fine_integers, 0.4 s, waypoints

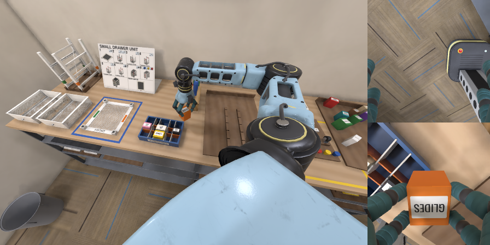R 431 -339 932, 0 0 -100, -12 -99 0, 39, tips 18 -27 130, 19 28 131, -19 28 131, -19 -27 131. L 378 428 1141, 0 0 -100, 0 -100 0, 112, tips 19 66 131, 19 -66 131, -19 -66 131, -19 66 131. Base. Head -41 53. Camera 111 -47 1399, 45 -40 -80, -66 -75 0
43108,-33950,93155,31336,-1903,-30,3894,1815,-2710,13013,1857,2804,13097,-1857,2801,13086,-1857,-2725,13071,37833,42755,114134,31384,-9,-46,11170,1857,6606,13106,1857,-6613,13102,-1857,-6613,13102,-1857,6607,13105,0,0,0,-7240,9210

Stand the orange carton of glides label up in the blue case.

43029,-34023,93193,31363,-1905,-11,2400,1819,-1236,12582,1857,309,12236,-1857,332,12299,-1857,-376,12296,37739,42666,114217,31401,-9,-34,11170,1857,6606,13106,1857,-6612,13102,-1857,-6613,13102,-1857,6607,13104,1701,1444,-3,-7214,9202
